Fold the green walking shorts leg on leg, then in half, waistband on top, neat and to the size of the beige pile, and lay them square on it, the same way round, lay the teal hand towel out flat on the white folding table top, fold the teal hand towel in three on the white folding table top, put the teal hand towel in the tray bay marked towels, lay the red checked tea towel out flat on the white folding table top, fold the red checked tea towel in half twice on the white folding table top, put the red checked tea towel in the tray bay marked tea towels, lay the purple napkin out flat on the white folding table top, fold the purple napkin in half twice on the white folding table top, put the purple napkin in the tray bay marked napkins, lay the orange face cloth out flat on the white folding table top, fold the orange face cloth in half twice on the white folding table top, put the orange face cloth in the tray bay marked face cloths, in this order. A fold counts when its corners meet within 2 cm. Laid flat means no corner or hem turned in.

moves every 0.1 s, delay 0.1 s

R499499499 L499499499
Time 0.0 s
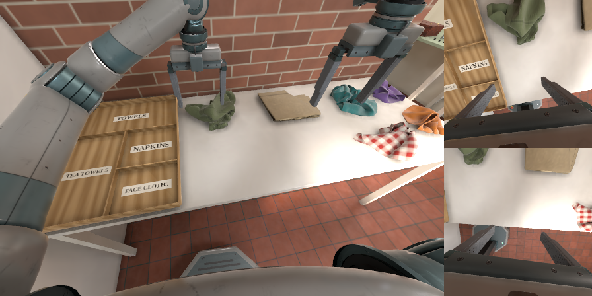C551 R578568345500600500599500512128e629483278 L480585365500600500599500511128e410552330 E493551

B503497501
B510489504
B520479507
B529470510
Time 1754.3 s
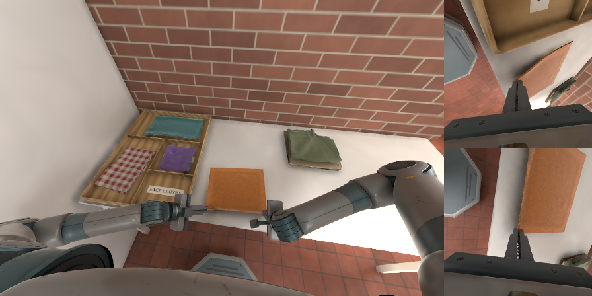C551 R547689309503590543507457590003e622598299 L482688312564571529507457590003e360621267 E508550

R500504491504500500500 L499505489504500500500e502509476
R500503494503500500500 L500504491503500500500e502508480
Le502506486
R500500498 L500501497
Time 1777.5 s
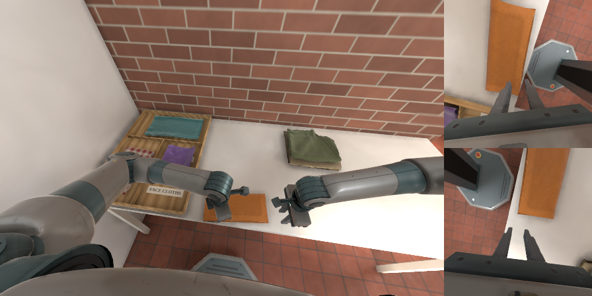C551 R561674300500600504504496600033e638575292 L496675305499600503532503405036e414618323 E508550

R534491501498501500504 L534497504498476499500e534497509
R534492502498501499500 L535497504498476499500e533500505
R532493501497501499500 L535498505498476499500e533498506
R531492501498501500500 L534498505499476500500e534499504
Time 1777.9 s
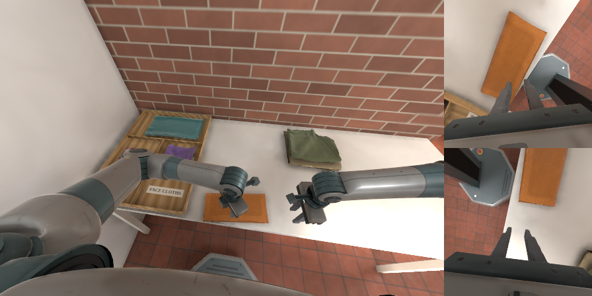C551 R573671301500600501505499600037e647567282 L508675307499600501558501419035e427617327 E508550

R531492501499502500500 L534499506500476500503e535497505
R530491501 L533501506501476501500e536499502
R529491501500502500500 L533503505501477501500e536497502
R528491501500502499500 L532505504501477502500e536500499
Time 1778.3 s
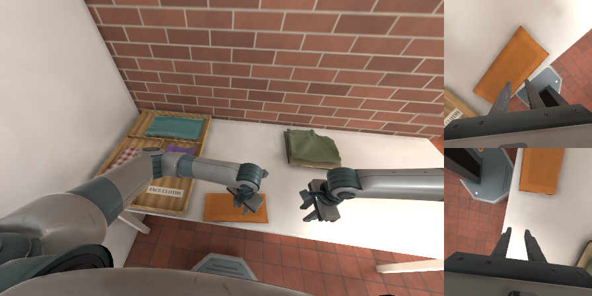C551 R582669302500600500506500600037e652564275 L518675309498600500575501434038e436617328 E508550

R527491502500503499504 L532506504501477502500e536502496
R526492503 L532508505502476502500e536500497
R526492504500503500500 L532509505502476502505e536496499
R525493503500503500500 L532510505502476502500e536497497
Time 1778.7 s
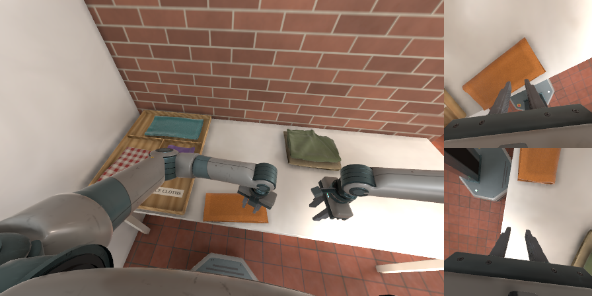C551 R591667303500600500509500600041e656560267 L528677311495600500589504455039e447617327 E508550

R524493503500503500500 L533511505502476502500e536501493
R522493503 L533512505502476502500
R521494502500502500503 L533513505502477501500
R518494502500502500500 L528512504501480501500
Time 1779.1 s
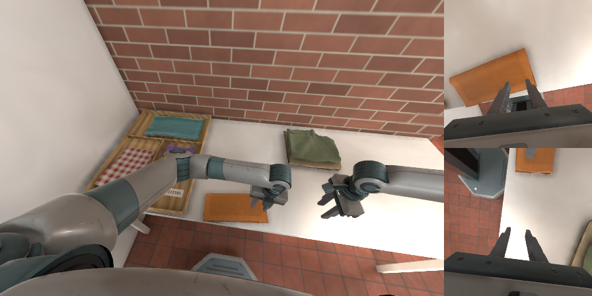C551 R598665304500600500512500599042e658558260 L539681313492600501598508480043e458617325 E508550

R514495501500502500496 L522510503501484501503
L513506502
R504498499500501499500 L506502501501495500495
hold
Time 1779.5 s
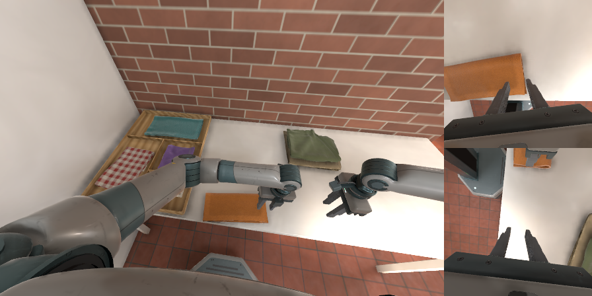C551 R603664305499600500514500599040e659557255 L545684314491600500599509496046e466619321 E508550

R499499499
hold
hold
hold
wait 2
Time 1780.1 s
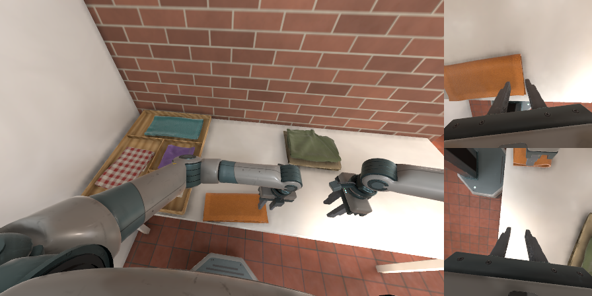C551 R603664305500600500514500599040e660557255 L546684314491600500600509497041e467619321 E508550

hold
R498498499
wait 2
L500506500
L501513500
L501520500
L500523500
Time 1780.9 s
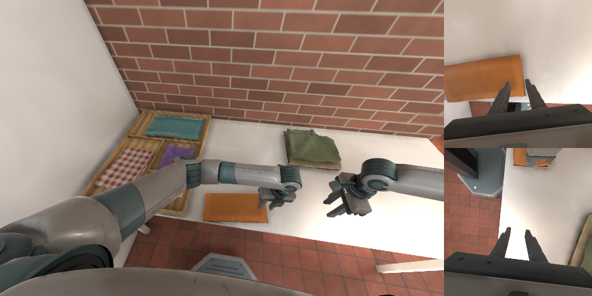C551 R603664305500600500514500599040e660557255 L546687314491600500600509497041e467620320 E508550

L500523499
L499521499
L499516499
L499511499
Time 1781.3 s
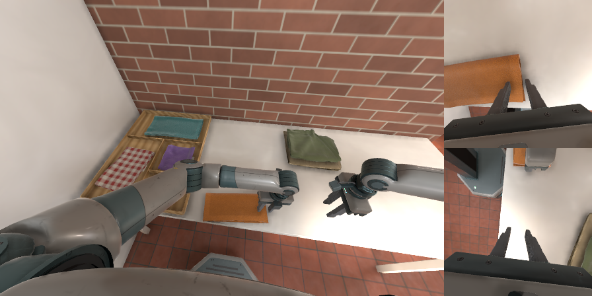C551 R603664305500600500514500599040e660557255 L546694314491600500600509497041e468623318 E508550

hold
L499505499
hold
hold
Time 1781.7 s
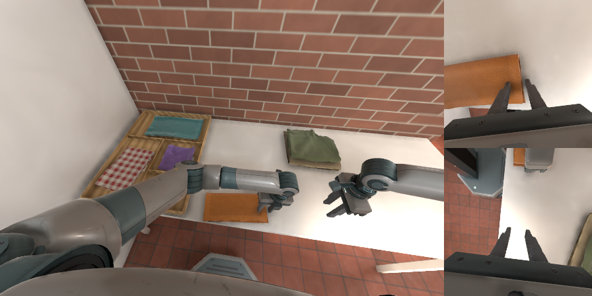C551 R603664305500600500514500599040e660557256 L547695314490600500599510497041e468623318 E508550

L498505499500500499496
L497505499500500499491
L496505499500500500500
L496505499500500500496
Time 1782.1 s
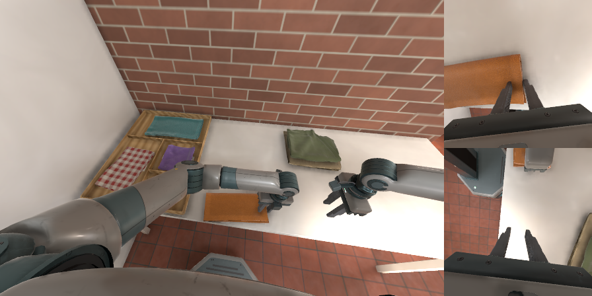C551 R603664305500600500514500599040e660557256 L546695315490599501599510497033e469623318 E508550

L495505499500499501500
L495506499500499501494
L494506499
L494506499499500501494
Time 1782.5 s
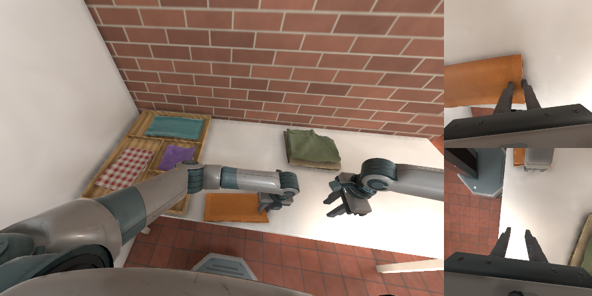C551 R603664305500600500514500599040e660557256 L546695315488599501599512498026e469622318 E508550

L493506499499500502500
L493506499
L494506499500500502500
hold
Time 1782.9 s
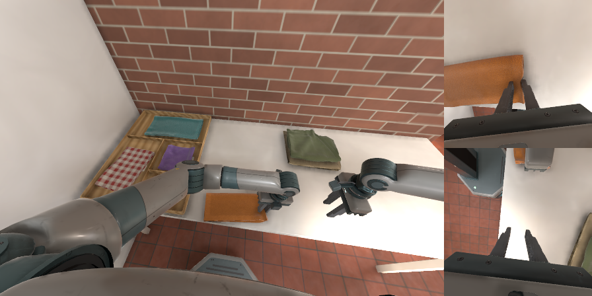C551 R603664305500600500514500599040e660557256 L545695315487599500599514497023e469622318 E508550

hold
hold
L496506499500499501494
L496506499500499502490
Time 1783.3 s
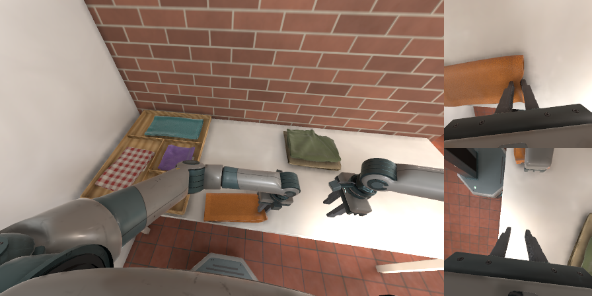C551 R603664305500600500514500599040e660557256 L544695315485599501599515497019e469622318 E508550

L497506499500500503500
L497507499500500504495
L496506499
L496506499500499502495
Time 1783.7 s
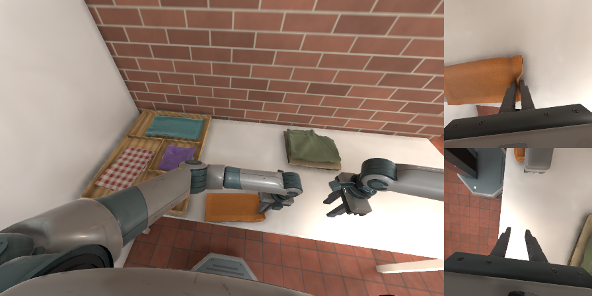C551 R603663305500600500514500599040e660557256 L544695315482598501598518497012e472622318 E508550

L495505499e499499501
L495504499
L495503499
L495502499
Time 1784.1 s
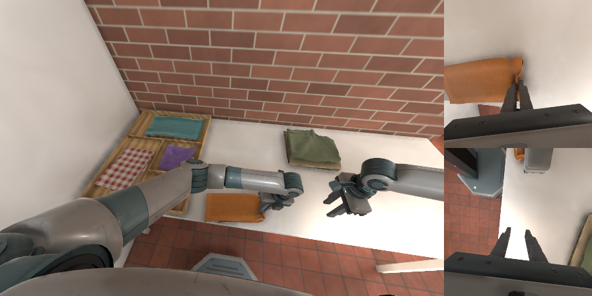C551 R603664305500600500514500599040e660557256 L544694314480598501598520498008e472621318 E508550

L495502499
hold
hold
hold
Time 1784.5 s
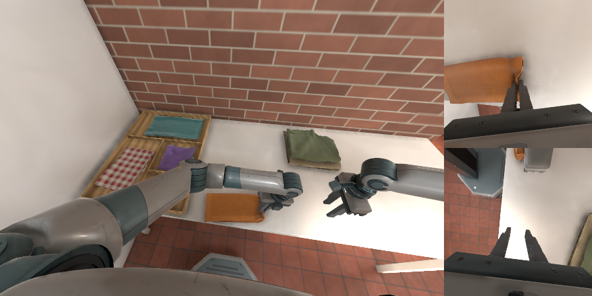C551 R603664305500600500514500599040e660557256 L543694314481598501598519498007e471621318 E508550

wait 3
L496500500499500499500
L496498500499500497500
L495493500500500495500
L495489500500500494500
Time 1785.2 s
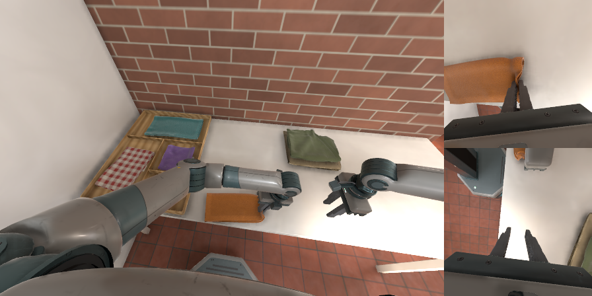C551 R603664305500600500514500599040e659557256 L542694314483599500599517497007e469621319 E508550

L495483500500500493500
L495480501500500493500
L496480500500500494500
L496484500500500495500
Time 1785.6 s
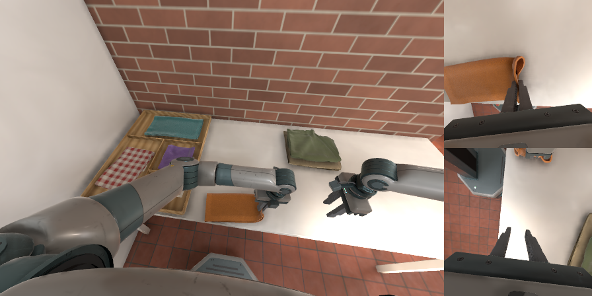C551 R603663305500600500514500599040e660557255 L542689314490599501599510497007e464621320 E508550

L497489500
hold
hold
hold
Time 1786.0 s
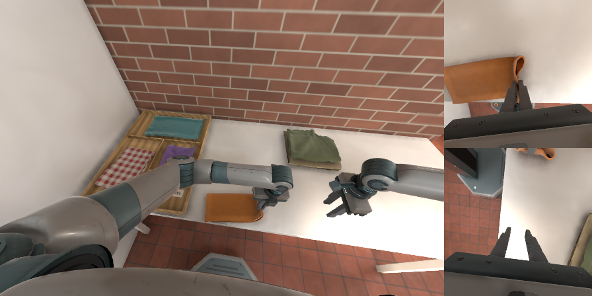C551 R603664305500600500514500599040e660557255 L541686315493600501600507497007e461621322 E508550

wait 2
L496493499500500499500
L492486499500500497500
L486479499500500495500
L482475499499500493500
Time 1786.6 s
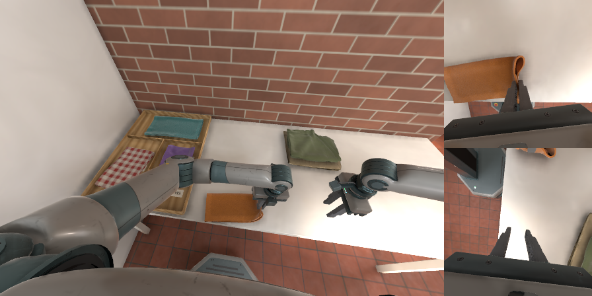C551 R603664305500600500514500599040e660557255 L540684315494600500600506497007e459621322 E508550

L478474499499500493500e467495511
L475473500499500492500
L473473499500500492500
L471473499500500492500
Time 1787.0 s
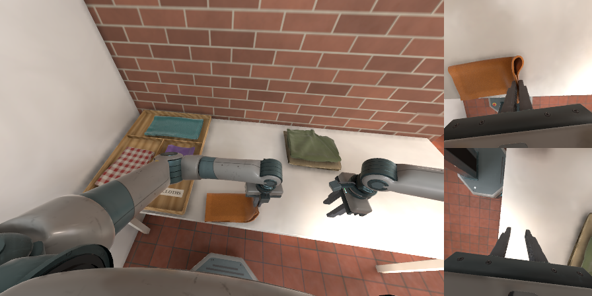C551 R603663305500600500514500599040e660557255 L534677315501600500600499497007e450619325 E508550

L467475499500500492500
L463479499499500491500
L460483500499500491500
L459488500499500491500
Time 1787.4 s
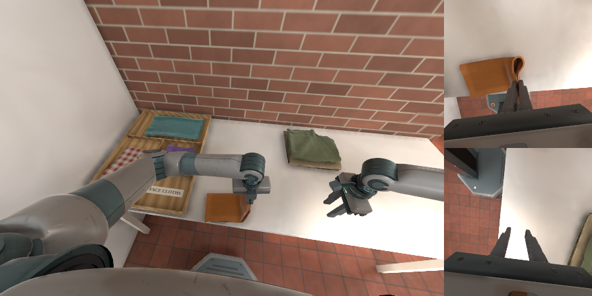C551 R603663305500600500514500599040e660557255 L523668315512599500599488498007e430618326 E508550

L459493500500500491500
L461498500500500491500
L464505500500500491500
L468512499500500492500e445499480
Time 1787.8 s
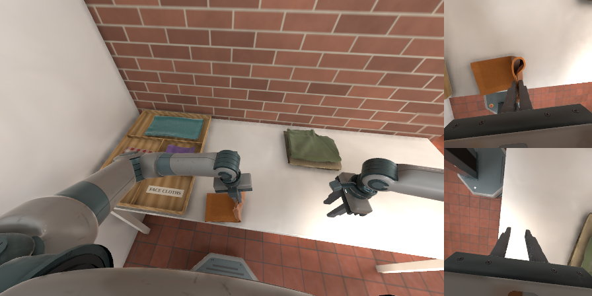C551 R603663305500600500514500599040e660557255 L511666315522598500598478498007e412619322 E508550

L470517498499500492500e449499478
L472519499500500493500
L473520500500500493500
L474519501500500494500
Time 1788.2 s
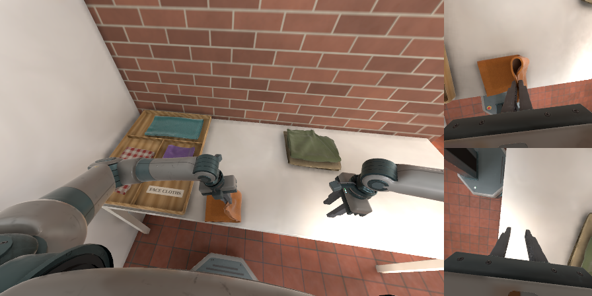C551 R603664305500600500514500599040e660557255 L503671315529596499596471498006e400619317 E508550

L477518501500500495500
L479518500500500495500
L484515500500500496500
L487512499500500496500
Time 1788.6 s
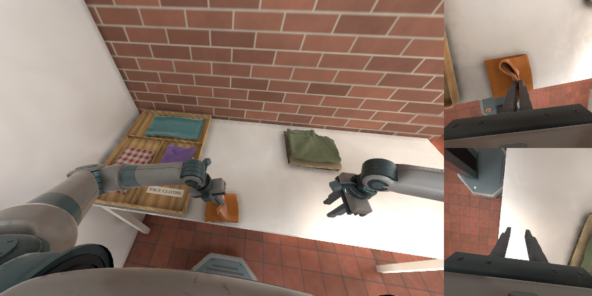C551 R603664305500600500514500599040e660557255 L496678316535594499594465498006e387619309 E508550

L492507500
hold
hold
hold
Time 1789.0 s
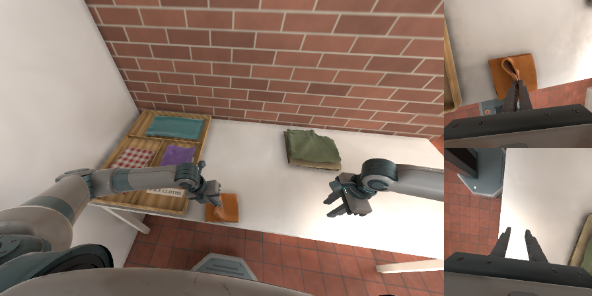C551 R603664305500600500514500599040e660557255 L493680316537593499593463498006e384619306 E508550

hold
L495501499500500499500
L491503499500500498500
L486505499500500497500
L483507498500500496500
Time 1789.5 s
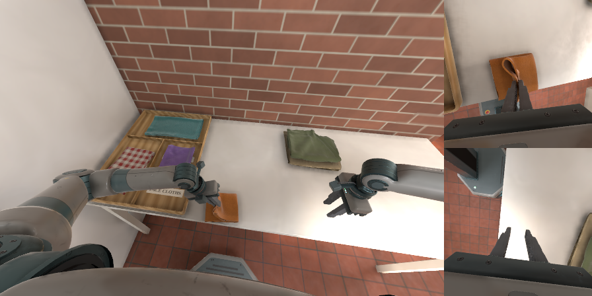C551 R603664305500600500514500599040e660557255 L492681316538592499592462498006e382618306 E508550

L483509498500500495500
L484510499500500495500
L486511500500500495500
L488512500500500495500
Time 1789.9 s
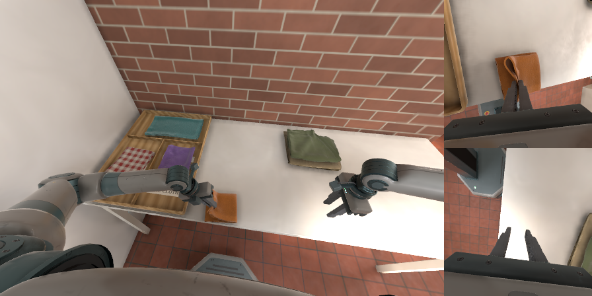C551 R603664305500600500514500599040e660557255 L488683315542591499591458498006e376617301 E508550

L490511500500500496500
L492509500500500497500
hold
hold
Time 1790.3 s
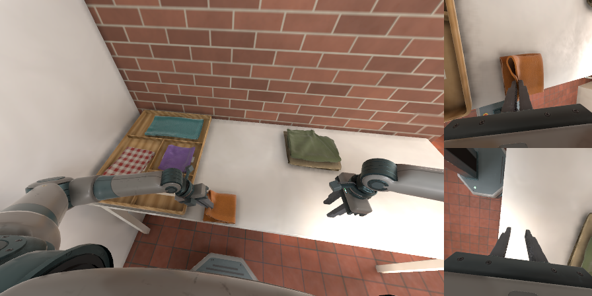C551 R603664305500600500514500599040e660557255 L484687316546589499589454498006e371615297 E508550

hold
L499500499
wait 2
L498501499500501499500
L497502499500502498500
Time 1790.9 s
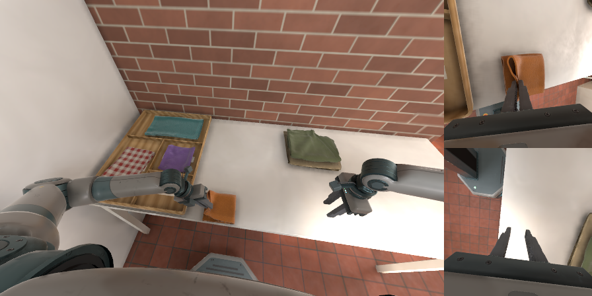C551 R603664305500600500514500599040e660557255 L484688316547588499588453498006e371615296 E508550

L496503498500504497500
L496503498500504496500
hold
L498501499
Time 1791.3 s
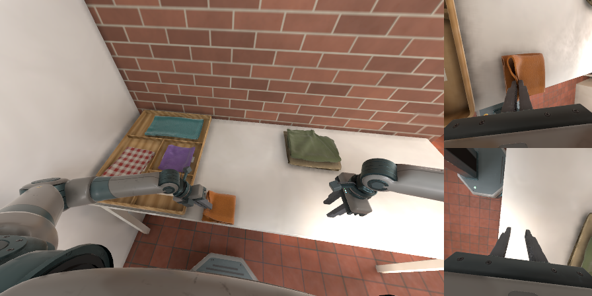C551 R603664305500600500514500599040e660557255 L483689316549587497587451495006e369614296 E508550

hold
hold
hold
L495497499500500500512
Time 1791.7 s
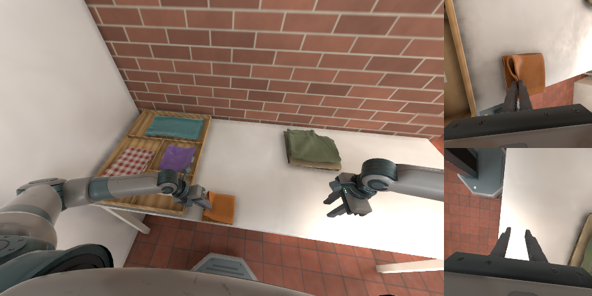C551 R603664305500600500514500599040e660557255 L483689316550586496586450494006e369614295 E508550

L490495499500500501530
L487493499501500507500
L486491499501501513500
L489488499501501519500
